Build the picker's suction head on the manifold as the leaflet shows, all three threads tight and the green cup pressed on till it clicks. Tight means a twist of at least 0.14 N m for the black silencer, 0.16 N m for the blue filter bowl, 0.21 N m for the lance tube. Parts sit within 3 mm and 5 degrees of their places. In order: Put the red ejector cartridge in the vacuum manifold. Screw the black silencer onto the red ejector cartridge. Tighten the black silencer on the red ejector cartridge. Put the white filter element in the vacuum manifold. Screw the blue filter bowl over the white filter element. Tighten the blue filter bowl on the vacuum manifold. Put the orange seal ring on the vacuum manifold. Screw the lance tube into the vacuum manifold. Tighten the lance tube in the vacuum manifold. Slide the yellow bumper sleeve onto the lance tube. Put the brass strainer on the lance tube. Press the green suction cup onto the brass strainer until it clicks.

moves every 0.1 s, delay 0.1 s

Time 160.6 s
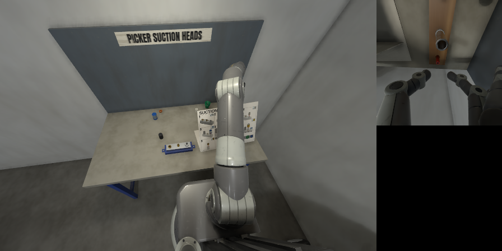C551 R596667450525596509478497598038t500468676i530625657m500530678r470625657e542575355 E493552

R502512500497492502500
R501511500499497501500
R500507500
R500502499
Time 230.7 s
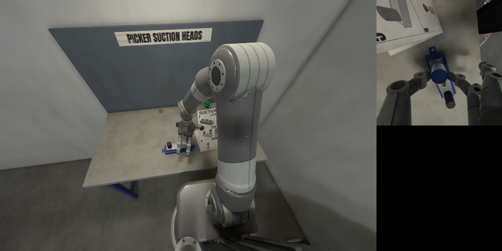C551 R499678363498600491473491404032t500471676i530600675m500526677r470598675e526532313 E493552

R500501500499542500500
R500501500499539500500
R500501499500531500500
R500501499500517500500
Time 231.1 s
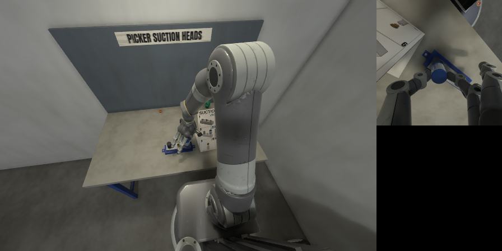C551 R499678363494600493426491434032t500471676i530600675m500526677r470598675e525531311 E493552

hold
R499502500500501500500
hold
hold
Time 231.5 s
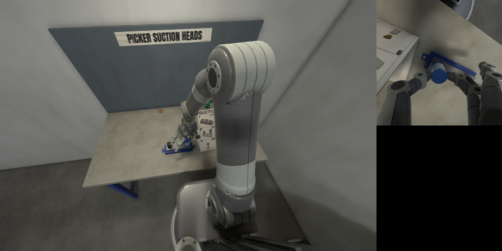C551 R499678363493600495417491446032t500471676i530600675m500526677r470598675e525531310 E493552

Rt500508498m500490498
Rt500503499m500496499
Rt500499500m500501500
Rt500498500m500502500
Rt500497500m500503500
Rt500496500m500504500
Rt500492500i500512493m500507500r500513492
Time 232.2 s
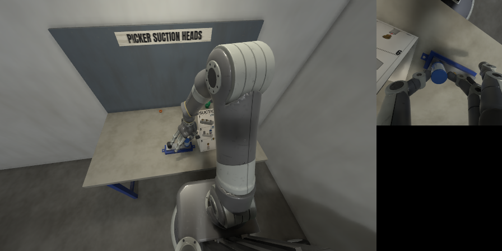C551 R499678363493600495417491446038t500468676i530600675m500529678r470598675e525531310 E493552

Ri500515491r500519488
Rt500496500i500513491r500519487
R501499500t500499500i500509493m500502500r500512491
R501499500500498500500i500508493r500509493
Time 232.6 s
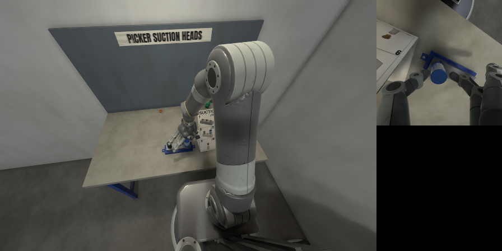C551 R498678363493600495417491446050t500462676i530613666m500535678r470617664e525531310 E493552

R500500500500486501500i500510492r500506495
R500500500499472501500
R500499500499458501500
R500498500499450501500i500501499r500501499e503503507
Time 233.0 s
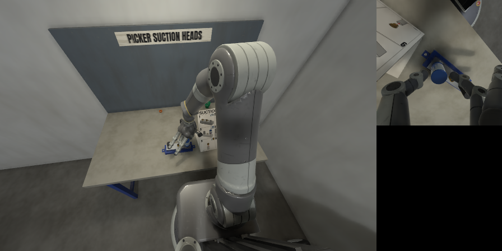C551 R499678363493599493431490429051t500462676i530623658m500536678r470624658e526531311 E493552

R500499500499457500500
R499500500500469500500
R499500500500483500500i500502498r500502498
Rr500502498
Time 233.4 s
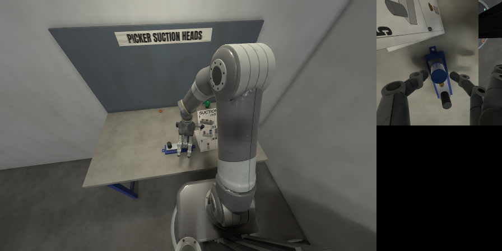C551 R499677363499599489490489401051t500462676i530623659m500536678r470623659e527533314 E493552

R500500500
hold
Rt500504500i500502498m500496500r500502498
Rt500512500m500489500
Rt500512500m500489500
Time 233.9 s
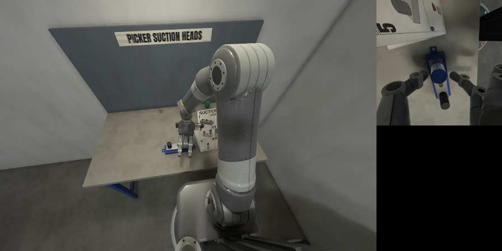C551 R499677363499599489491489401049t500462676i530623659m500535678r470622659e527533314 E493552

Rt500502500m500497500
Rt500508497i500500499m500488496r500500499
Rt500516494i500497502m500475490r500497503
R500500500500502500500t500523491i500494505m500467485r500494505
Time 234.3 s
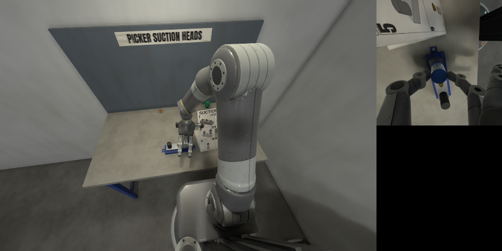C551 R499677363499599489491489401034t500469676i530621660m500527678r470621660e527533314 E493552

R500500500500515500500i500494505m500468486r500493505
R500501500500530500500t500524492i500495503m500467486r500492506
R500501499500543500500i500496503r500493505
R500500499500552500500t500523492i500496502r500493505
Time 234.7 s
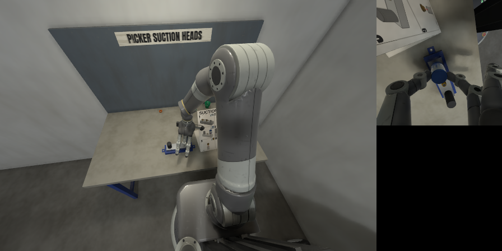C551 R499678363497599489468489406031t500471675i530612668m500525677r470613667e527533314 E493552

R500501499500555501500i500494504r500496503
R500501499500554501500i500496502
R500500499500553500500i500495503r500500499
R499501499500552500500e488496488
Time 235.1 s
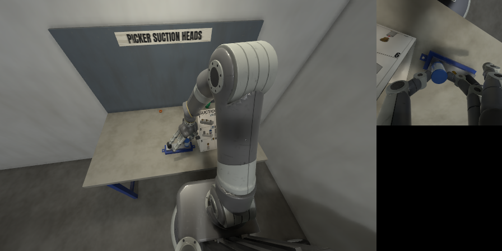C551 R499678363489599496410489459031t500471675i530606671m500525677r470607671e525531309 E493552

R499501500500550500500i500496502
R499500500500548500500
R498500500500547501500
R498501500500545501500i500497501
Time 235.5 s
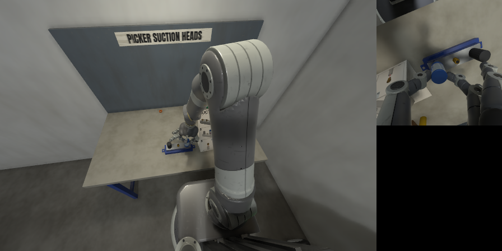C551 R499678363489599503404489526031t500471675i530602674m500525677r470602674e520529304 E493552

R498501500500544500500
R498500500500543500500i500496501
R498500500500543500500i500496502
R498501500501542500500e476503490
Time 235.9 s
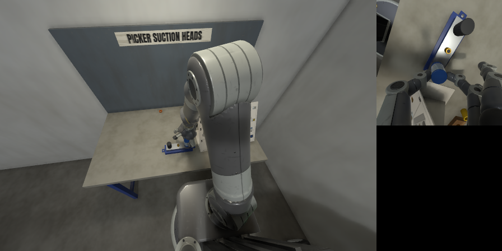C551 R499678363494599509450489586031t500471675i530598675m500525677r470602674e514529300 E493552

R498501500501536500500
R498500501500528500500
R499500501500515500500
hold
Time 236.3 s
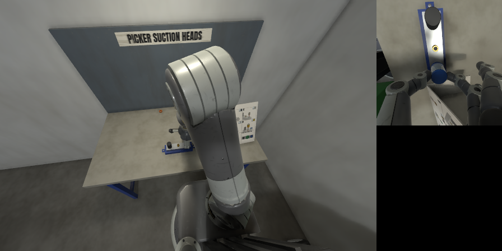C551 R499678363499599511499489599031t500471675i530595676m500525677r470602674e506530297 E493552

hold
Rt500516495m500476491r500504497
Rt500505499m500493498r500501499
Rt500499500m500501500r500501500
Rt500498500m500502500
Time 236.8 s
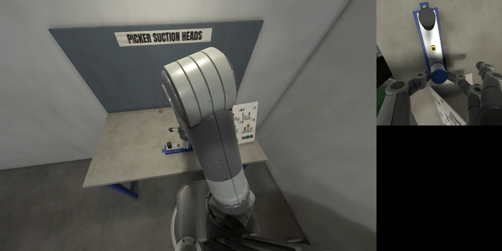C551 R499678363500599511508489599032t500471675i530595677m500526677r470600675e505530296 E493552

R499501501t500497500m500503500
Rt500496500i500502499m500504500r500503498
Rt500493500i500516491m500507500r500512492
Ri500519489m500506501r500516489
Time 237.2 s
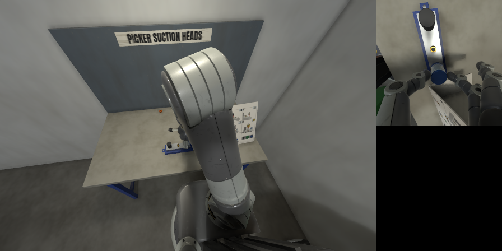C551 R499678363500599512507488599039t500467676i530595677m500529677r470602674e505530296 E493552

Rt500497500i500519488r500516489
Rt500499500i500515489
R501500500500497500500i500511491m500501500r500506495
R501499500500484500500i500508494m500501500r500505496
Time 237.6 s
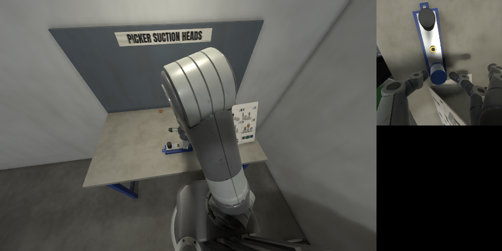C551 R499678363500599512507488599049t500462676i530617664m500535678r470618663e505530296 E493552

R500498500500471500500r500505496
R501499500500462500500r500504496
R500500500500457500500
R500500500500456500500
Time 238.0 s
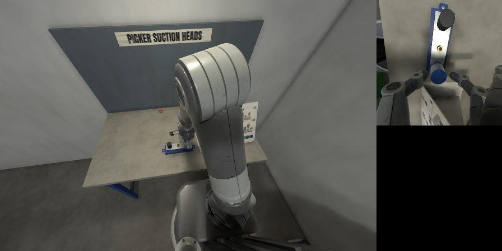C551 R498678363497599511476488596050t500462676i530625657m500535678r470623659e511529299 E493552

R500499500500457500500
R501499500500457500500
R501500501500455500500
R500500501500454500500e509503510
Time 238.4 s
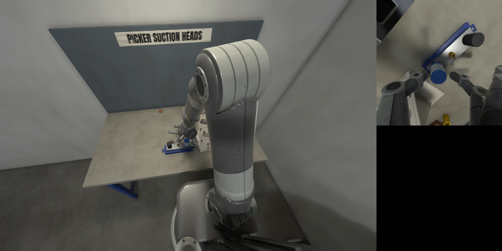C551 R499678363491599506416489553050t500462676i530624657m500536678r470625657e519529303 E493552

R500500500499453500500
R500500500499450500500
R500500501500448500500
R500500501500446500500
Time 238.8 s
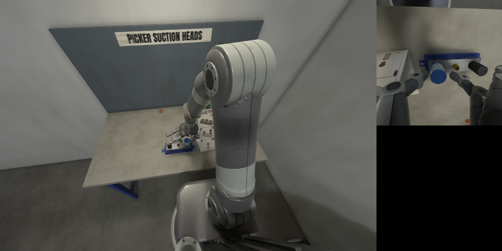C551 R499678363489599498402489482050t500462676i530624657m500536678r470625657e524530308 E493552

R500500500500444500500
R500501500500444500500
R500500500499448500500e501505508
R499500500499459500500
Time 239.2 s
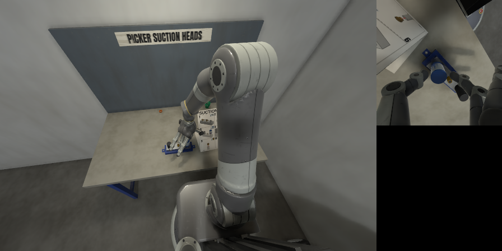C551 R499678363494599491450489414050t500462676i530624657m500536678r470625657e527532313 E493552

R499500500500473500500
R500500501501488500500
hold
hold
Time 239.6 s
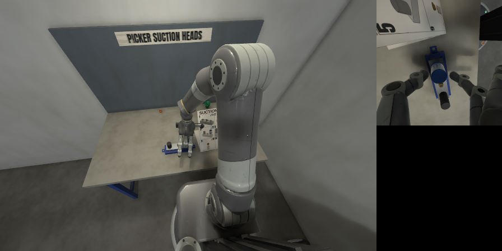C551 R499678363499599489491489401050t500462676i530624657m500536678r470625657e527533314 E493552

Rt500502500m500497500
Rt500510500m500489500
Rt500511500m500488500
Rt500508500m500494500
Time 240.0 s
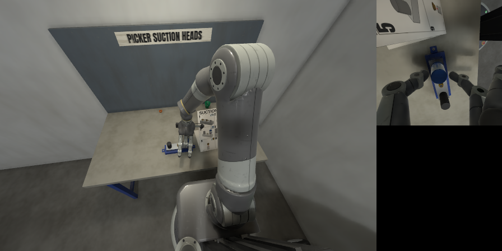C551 R499678363499599489491489401048t500463676i530624657m500534678r470625657e527533314 E493552

Rt500505499i500499501m500492498r500498502
Rt500513496i500496503m500479492r500494505
Rt500521492i500492506m500467485r500493506
Rt500522491i500493506m500466484r500492506
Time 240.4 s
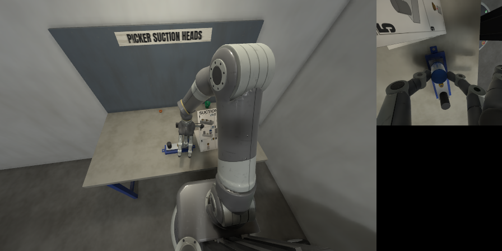C551 R499678363499599489491489401032t500470676i530623658m500526678r470623658e527533314 E493552

R500499500500501500500t500524491i500492506m500465484r500492506
R500499500499512500500i500492506r500492506
R500499499499526500500i500492506r500492505
R500499500500540500500i500492505r500492505
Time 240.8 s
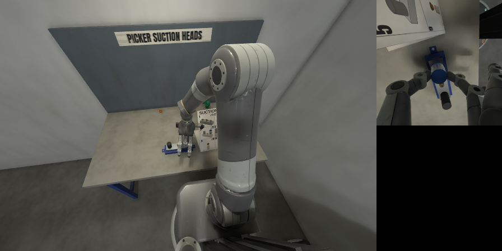C551 R499678363498599489488489401031t500471675i530615665m500525677r470614665e527533314 E493552

R500499499500551500500i500492505r500492505
R500499499500555500500i500496503r500492505
R500499499500555500500i500495503r500492505
R500499499500553500500i500498501r500493504
